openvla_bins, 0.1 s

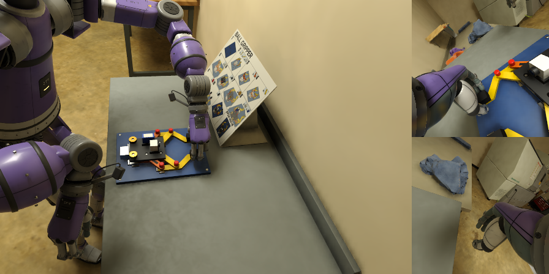R -289 244 635, -10 71 70, -20 67 -71, 28, tips 15 25 124, 24 68 125, 6 69 125, -10 40 66. L -38 50 933, -8 71 70, -19 -70 69, 36, tips 15 -21 124, 24 -72 125, 6 -72 126, -10 -41 64. Base. Camera 1575, 10 -71 -70

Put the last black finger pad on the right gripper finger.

128 128 128 128 128 128 75 128 128 128 128 128 128 128 128 128 128 128 128 125 118 126 128 128 128 95 128 128 128 128 128 128 128 128 128 128 128 128 128 128 128
